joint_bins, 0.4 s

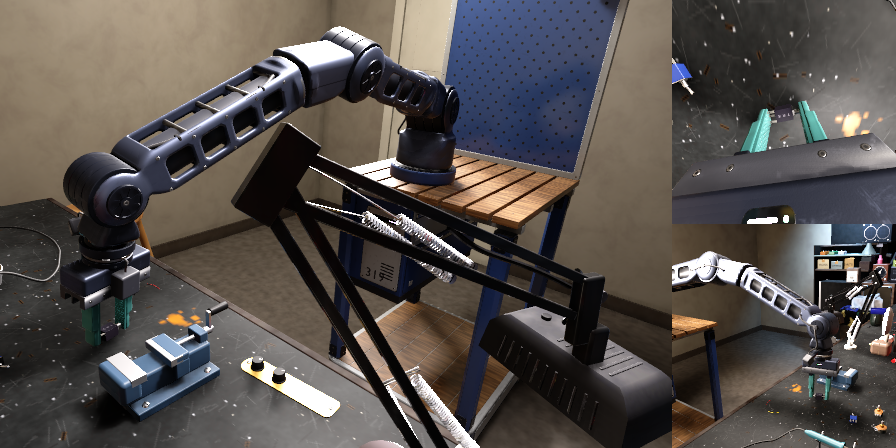R joints -10 73 -18 42 10 64 77, 1145 -41 22, 3 -13 -99, -97 -23 0, 40. Camera 1407 568 438, -74 -57 -36, -63 77 8

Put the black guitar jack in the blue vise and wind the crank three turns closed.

130 115 137 138 119 123 79 70
